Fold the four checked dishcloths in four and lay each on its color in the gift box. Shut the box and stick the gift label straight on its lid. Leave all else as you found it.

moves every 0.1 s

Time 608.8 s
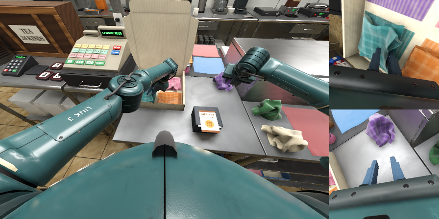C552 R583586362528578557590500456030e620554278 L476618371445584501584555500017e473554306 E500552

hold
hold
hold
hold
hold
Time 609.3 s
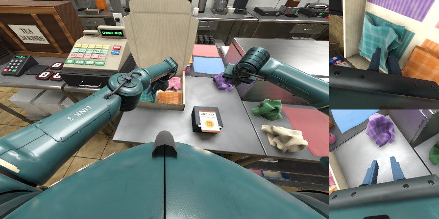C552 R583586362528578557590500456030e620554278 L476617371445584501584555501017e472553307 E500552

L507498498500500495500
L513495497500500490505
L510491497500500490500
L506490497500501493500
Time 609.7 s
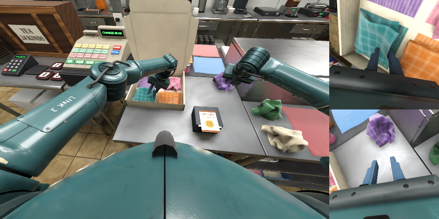C552 R583586362528578557590500456030e620554278 L480615370454589501589546500022e463548311 E500552

L504489497500502494497
L503488496499502493500
L503488497499501493500
L502488497500501494504
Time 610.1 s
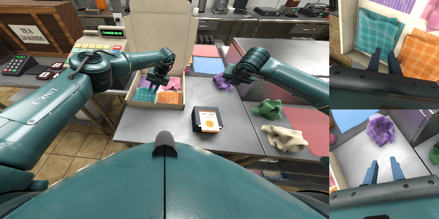C552 R583586362528578557590500456030e620554278 L482610369463593501593537498019e453542314 E500552

L499489495500501494500
L496487493499501493500
L495487492499501493500
L495487492500501494500
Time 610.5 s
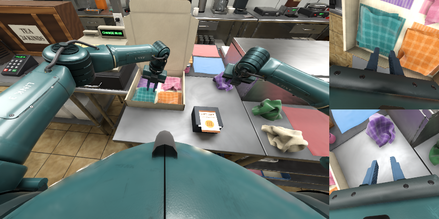C552 R583586362528578557590500456030e620554278 L480604366473596502596527496023e442538315 E500552

L494487493499502494500
L494487493499502493500
L494487493499501493500
L494487492499501494500
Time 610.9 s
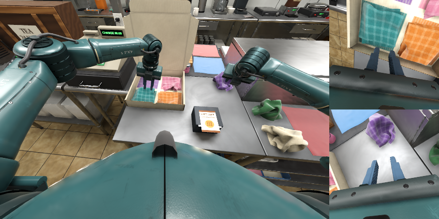C552 R583586362528578557590500456030e620554278 L478598362483599501598517493023e432534314 E500552

L495488493499501494500
L495488493500501493500
L494487493500501493500
L494487492499501494500
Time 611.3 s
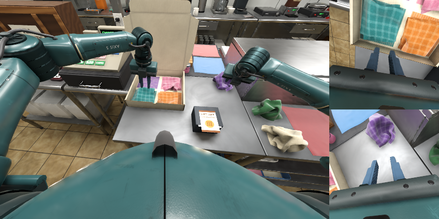C552 R583586362528578557590500456030e620554278 L475593359493600501599507492023e422532312 E500552

L495487492499502494500
L495487493499502494500
L497491495
hold
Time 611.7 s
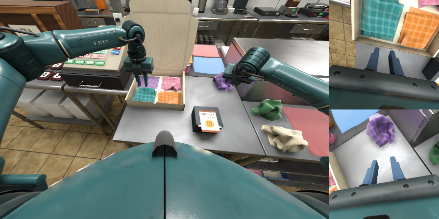C552 R583586362528578557590500456030e620554278 L474588357500600501599500490023e416531310 E500552

hold
hold
R508511509500506500496 L499500500500500499500
R516523518500512500500
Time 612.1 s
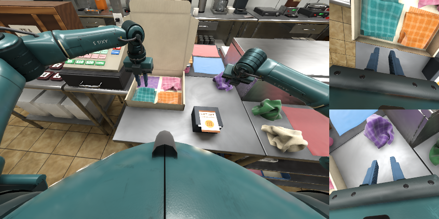C552 R586590365531578555587500451026e619555279 L473588357500600501599500490023e415531310 E500552

R518528521499515501500 L500501501
R516527520499515501500
R515527520499514500500
R516527520500514500500
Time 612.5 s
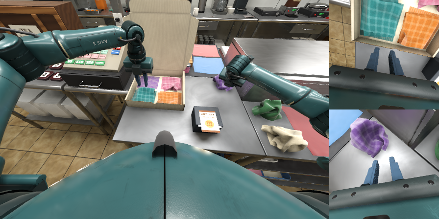C552 R593602374541579545575499433026e612560285 L473589357500600500599500490023e415531310 E500552

R516528520500515501500
R515526519499514501500
R509516512500508500500
hold
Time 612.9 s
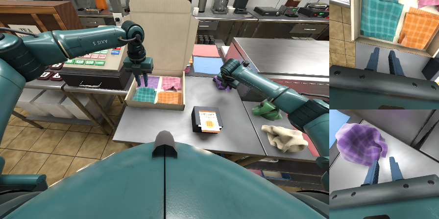C552 R598611380547580538563500422026e604564291 L473589357500600500599500490023e415531310 E500552

hold
R500499500500500500500
hold
R501501501500500500504
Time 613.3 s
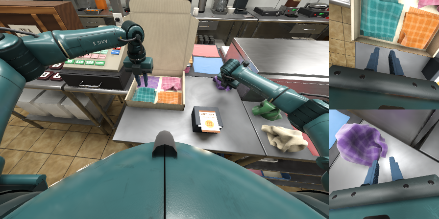C552 R598610380547580538563500422026e604564292 L473589357500600500599500490023e415531310 E500552

R506508504
R511516507
R514520510500500500497
R513520510
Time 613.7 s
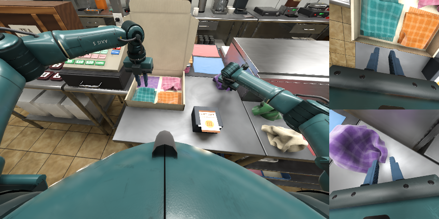C552 R602617384547580538563500422027e602565292 L473589357500600500599500490023e415531310 E500552

R510518508
R508515506
R504509504
hold
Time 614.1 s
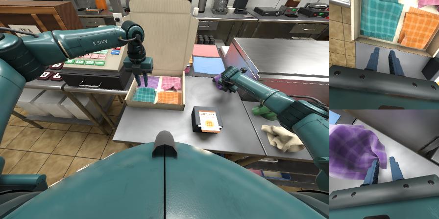C552 R605622386547580538563500422027e600567294 L473589357500600500599500490023e415531310 E500552

hold
hold
R500500500500500500473
hold
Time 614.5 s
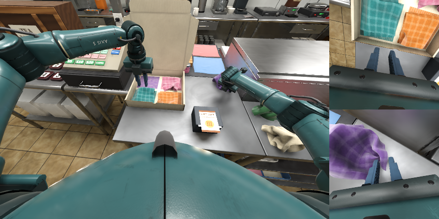C552 R605622386547579538563500422018e600567294 L473589357500600500599500490023e415531310 E500552

hold
hold
hold
hold
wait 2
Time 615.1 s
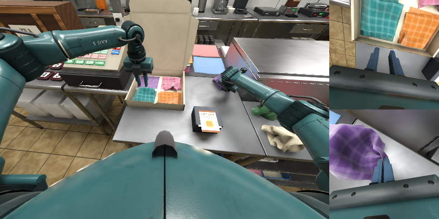C552 R605622386547579538563500422002e600567294 L473589357500600500599500490023e415531310 E500552

R497492499500499500500 L499498499501501499505
R494483498500498500500 L498497498502502499500
R492478497500497500500 L498496498503502498500
R492480497500497500500 L498496499503502498497
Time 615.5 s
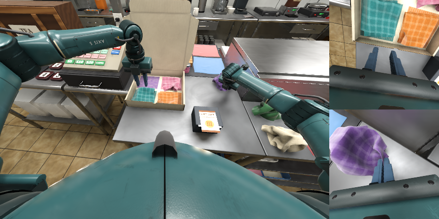C552 R603616385546579540565500424002e602565293 L473588356502600503599498487028e413531309 E500552

R492480497500497500500 L498497500503502498500
R491480497500497500500 L499497500503503498500
R491481497499497500500 L498497499503503497500
R491480497499497500500 L497496498503502497500
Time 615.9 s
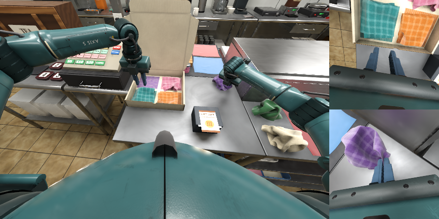C552 R600609384545579541568500427002e604562292 L472586356505600507599496484025e409530307 E500552

R490473497500495500500 L497497498504503497500
R489465496501493499500 L497497498505505496505
R488463494501491499500 L496497496506505496500
R488463494501491499500 L496497496506505496500
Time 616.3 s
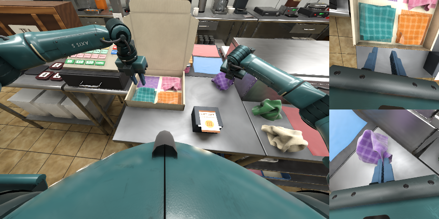C552 R594594382541579546575500434002e608558291 L470585355512598514597492477030e403531304 E500552

R489464493501491499500 L496497497506505495497e483499489
R489464493501491500500 L496497497506505495500
R489464493500492500500 L495497496506505495500
R488463494501492499500 L496498496506505495500
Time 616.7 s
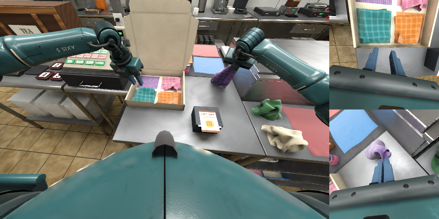C552 R589578379535578552583500445002e611552289 L469583354520595522594487469027e396531299 E500552

R486464494502491499500 L496498496507506495500
R485466492502491499500 L497497495507506495500
R485465491502491499500 L497497495507506495505
R485465492502491499500e503483500 L497498495507506495500
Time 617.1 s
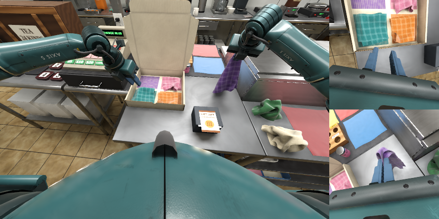C552 R583562375529575559590500456002e613547289 L467582352530591530590484459032e389533293 E500552

R484466493501491500500e501485501 L497498495507506495500
R483466493501491500500e500487502 L498497495507506494497
R483466492502490499500e498489503 L498497495507506494500
R484466492503490499500e499489502 L497498495507506495500
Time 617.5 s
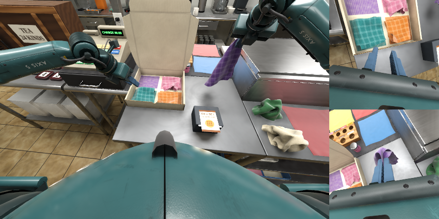C552 R577549372522574564595500468002e613541290 L466581350539585535585482451029e383535287 E500552

R483465493502491499500 L497496495508506495500
R482467493502491499500 L497498494507506495500
R475471491501489500500 L497497495507506494500
R470478488501487500500 L498499494507506494500
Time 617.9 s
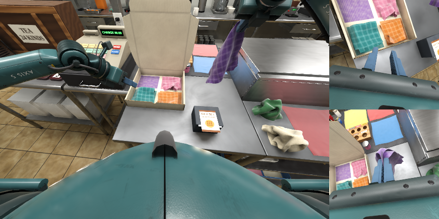C552 R567533368511572569599499484002e611535292 L465580347550576541578481440029e377538280 E500552

R467481488500486500500 L499499493507506495505
R467481488500486500500 L498499492507506495500
R467482488500486500500 L498499492507506494500
R467482488500486500500 L499499492507506494497
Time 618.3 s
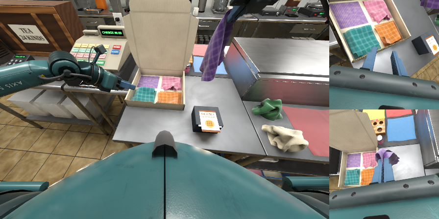C552 R553525363497571570600499505002e607531295 L464579344560567544570482431034e373540272 E500552

R467483487500486501500 L499499492507506495500
R467483486500486501500 L498499493507506495500
R467482486500486500500 L499499492507506494500
R466482486500486500500 L499499492507507494500
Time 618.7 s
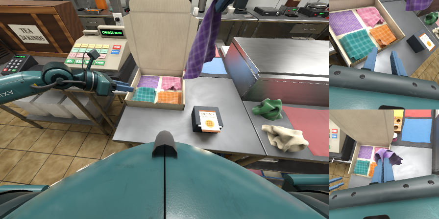C552 R538517357482571568597499526002e601527299 L464579341569557545562484423031e370541266 E500552

R467492486499487500500 L499499492507507495500
R469501487498488499500 L500500493507506495500
R471505487497488498500 L501500492507506494500
R471505486497488499500 L500500493508506494500
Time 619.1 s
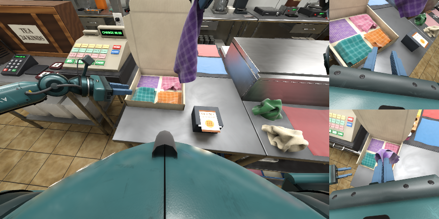C552 R525515351471574561590499543002e595525303 L463578337578546543553488416031e368543261 E500552

R470505485497489499500 L500500492508506495500
R469506485498489499500 L500500492507506495500
R469506485498488499500 L500500491507506495500
R470506486497488499500 L500500492507506495500
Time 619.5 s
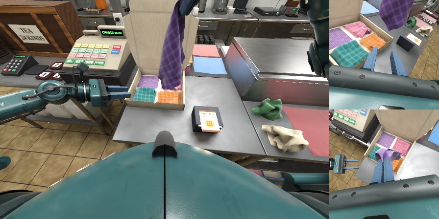C552 R511518345463576553581499558002e588525306 L463578334584535540545494411031e367545256 E500552

R477508489497491498500 L501500494506505496500
R484511491497495498500 L501501496504503497500
R487512493497496498500 L501501497503502498500
R487511493497496497500 L501501497502502498500
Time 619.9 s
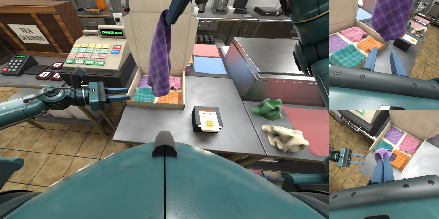C552 R503522341460580546575500566002e583526308 L464579332588528538540498408031e367548255 E500552

R486511493497496497500 L500502496502502498500
R487510493498496498500 L500502496502502498500
R493506496499498499500 L500501498502501499500
R498502498
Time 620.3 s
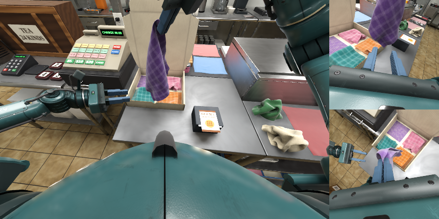C552 R498526338461582541572499570002e580526310 L464579330590525537538500407031e367549254 E500552

hold
hold
hold
hold
